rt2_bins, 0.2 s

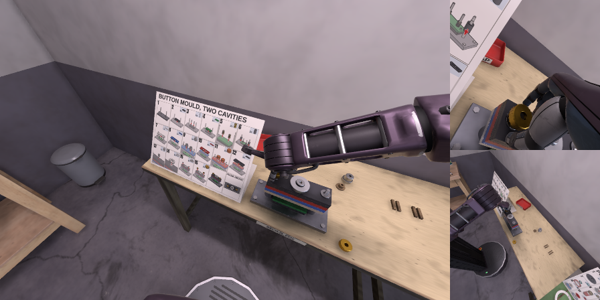R 460 18 152, 0 0 -100, 97 -23 0, 27, tips 12 12 104, 12 67 106, 6 36 62, -8 34 56, -18 33 50. Base. Camera 124 34 560, 63 30 -72, 43 -90 0

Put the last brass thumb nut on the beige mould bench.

0 128 128 128 128 128 84 167 128 128 128 128 128 128 128 128 128 128 128 128 128 128 128 128 128 128
